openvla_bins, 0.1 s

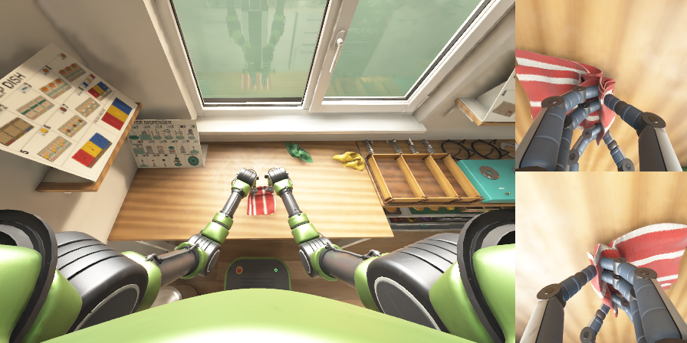R 65 95 988, -15 58 80, -10 80 -59, 3, tips 0 -14 144, 12 6 145, -12 6 147. L -18 102 985, 16 58 80, -5 -80 59, 2, tips 0 12 142, 12 -10 144, -12 -5 147. Base. Head 0 58. Camera 1708, 0 -53 -85

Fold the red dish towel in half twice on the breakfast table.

128 128 129 128 128 128 0 128 128 128 128 128 128 128 128 128 127 128 129 128 128 128 0 128 128 128 128 128 128 128 128 128 128 128 128 128 128
